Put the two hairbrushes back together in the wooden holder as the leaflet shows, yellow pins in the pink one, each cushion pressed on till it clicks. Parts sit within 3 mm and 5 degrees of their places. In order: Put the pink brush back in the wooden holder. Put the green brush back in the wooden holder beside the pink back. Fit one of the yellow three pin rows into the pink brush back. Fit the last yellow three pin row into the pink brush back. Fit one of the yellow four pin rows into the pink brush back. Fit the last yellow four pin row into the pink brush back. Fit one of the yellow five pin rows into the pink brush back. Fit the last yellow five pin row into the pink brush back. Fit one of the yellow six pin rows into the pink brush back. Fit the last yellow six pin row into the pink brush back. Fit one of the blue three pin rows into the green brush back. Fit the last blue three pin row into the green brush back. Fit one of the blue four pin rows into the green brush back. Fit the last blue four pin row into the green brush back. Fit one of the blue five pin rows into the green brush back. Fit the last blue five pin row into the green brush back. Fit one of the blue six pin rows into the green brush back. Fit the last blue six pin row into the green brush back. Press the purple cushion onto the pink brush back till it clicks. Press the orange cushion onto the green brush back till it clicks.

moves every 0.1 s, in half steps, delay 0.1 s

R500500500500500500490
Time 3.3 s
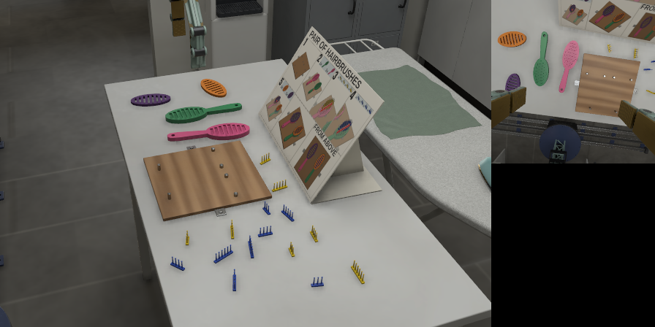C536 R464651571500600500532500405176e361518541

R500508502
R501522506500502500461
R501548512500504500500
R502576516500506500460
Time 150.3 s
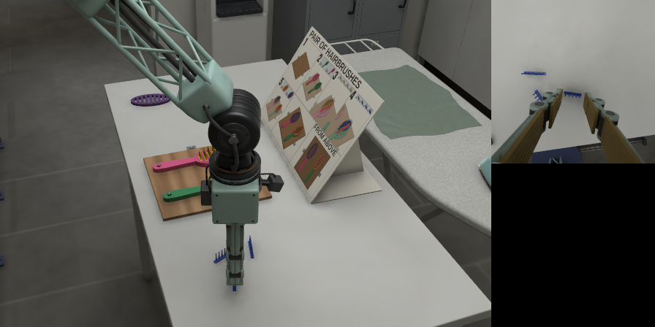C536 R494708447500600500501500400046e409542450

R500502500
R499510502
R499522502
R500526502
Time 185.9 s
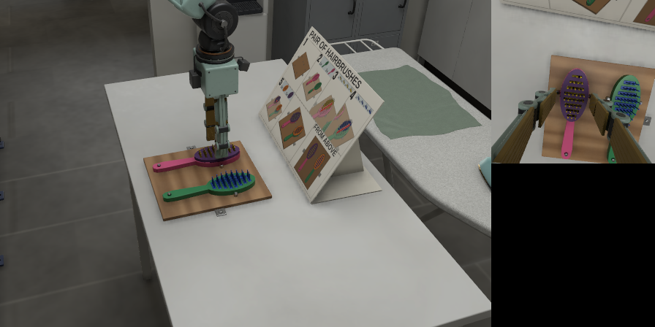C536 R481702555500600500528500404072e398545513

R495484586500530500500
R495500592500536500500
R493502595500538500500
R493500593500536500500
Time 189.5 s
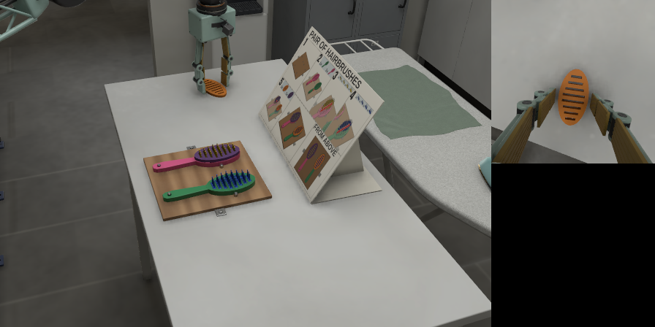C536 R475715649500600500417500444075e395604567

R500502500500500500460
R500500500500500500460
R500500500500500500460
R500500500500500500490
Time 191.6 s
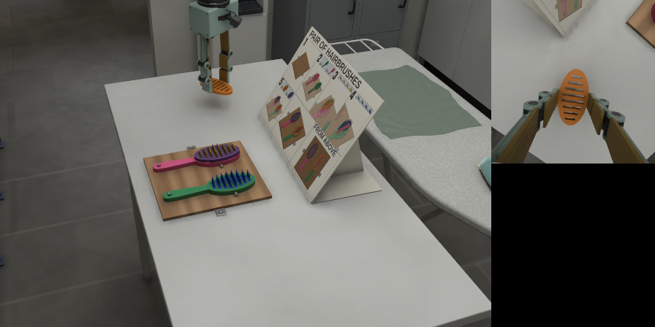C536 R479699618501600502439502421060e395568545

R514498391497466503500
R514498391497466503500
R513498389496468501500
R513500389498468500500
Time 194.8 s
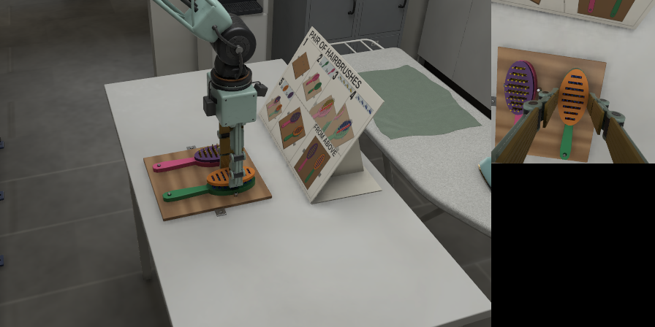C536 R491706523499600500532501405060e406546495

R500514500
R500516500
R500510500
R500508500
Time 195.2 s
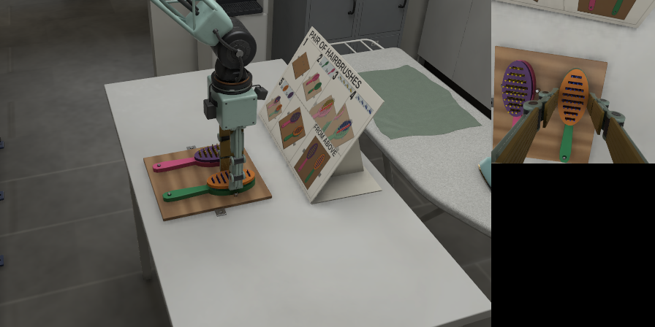C536 R491709523499600500532501405060e407547495

R500508500
R500508500
R500510500
hold
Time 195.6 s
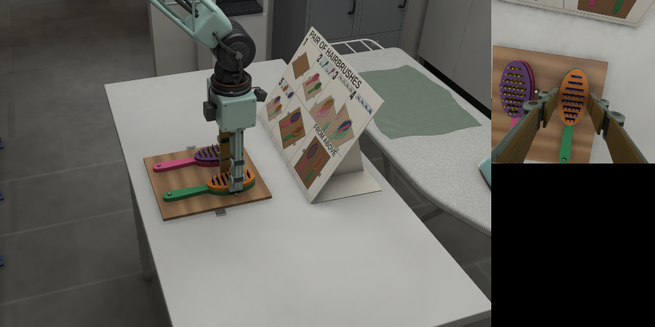C536 R491709523500600500532500405060e407547495

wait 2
R500504500
R500498500
R500494500
hold
R500494500
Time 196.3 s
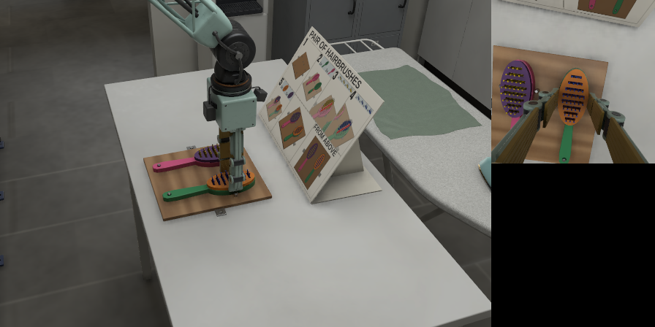C536 R491709523499600500532501405060e407547495

hold
hold
R500500500
hold
hold
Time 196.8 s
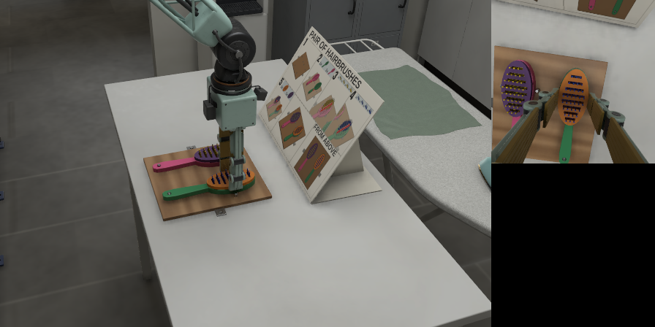C536 R491709523499600500532501405060e407547495

R500502500
R500506500
R500506500
hold
R500502500
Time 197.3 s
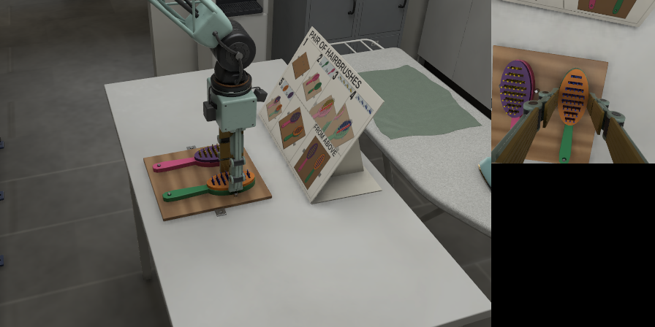C536 R491709523499600500532500405060e407547495

hold
hold
R500502500500500500514
R500502500500500500511
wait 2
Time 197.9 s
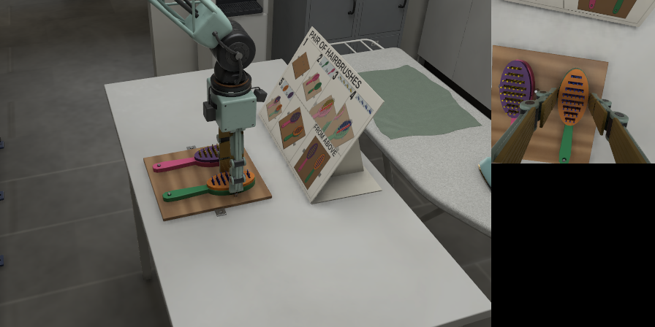C536 R491710523499600500532500405073e407547495

hold
hold
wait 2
R500484500
R500466500
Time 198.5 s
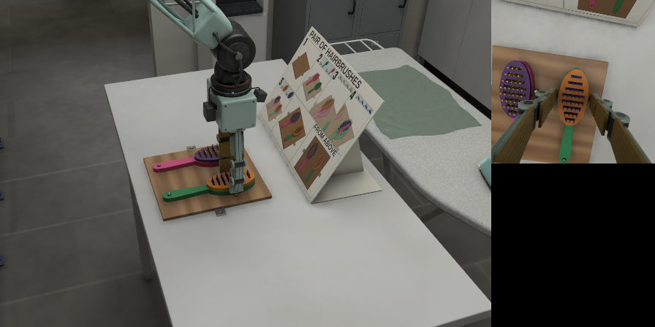C536 R491709523499600500532500405072e407547495

R496434499
R486416495
R464410489
R442420482
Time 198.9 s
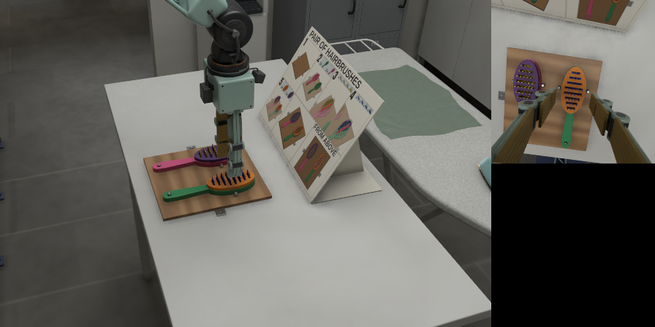C536 R488693522500600500532500405072e398536492

R437442479
R441458480
R459478486
R473486492
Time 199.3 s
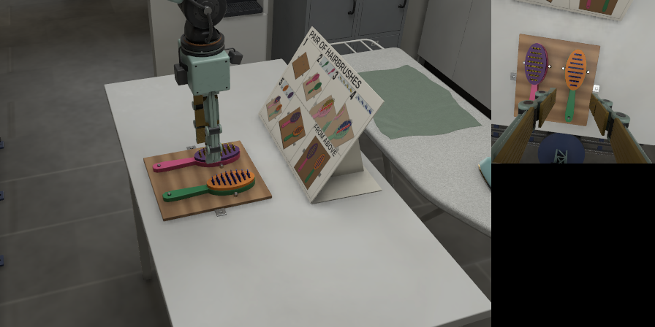C536 R476683518501600501532500405072e387525489

hold
hold
hold
hold
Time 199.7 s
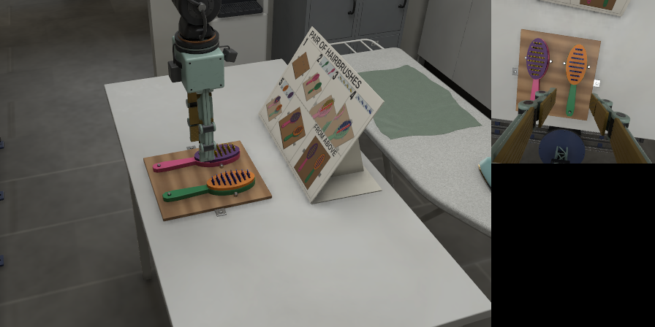C536 R475682518500600500532500405072e387524488

hold
hold
hold
hold
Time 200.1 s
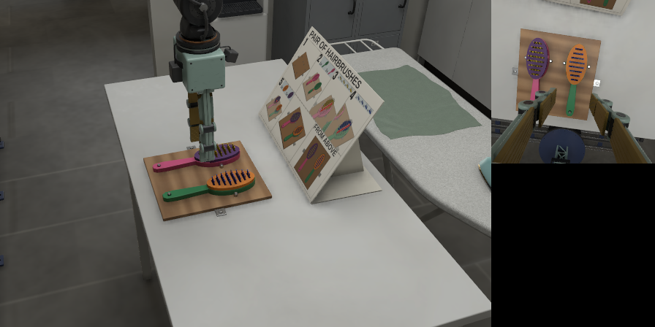C536 R475682518499600500532500405072e387525488

hold
hold
hold
hold
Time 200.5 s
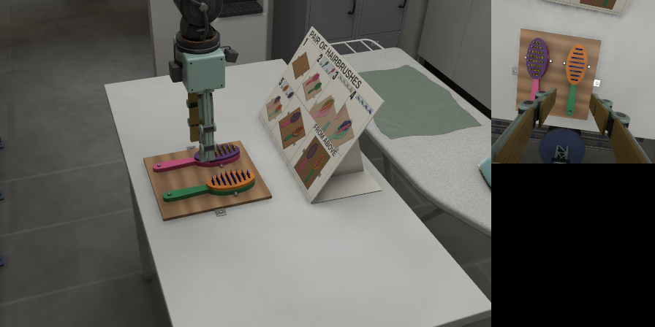C536 R475682518499600500532500405072e387525488

done
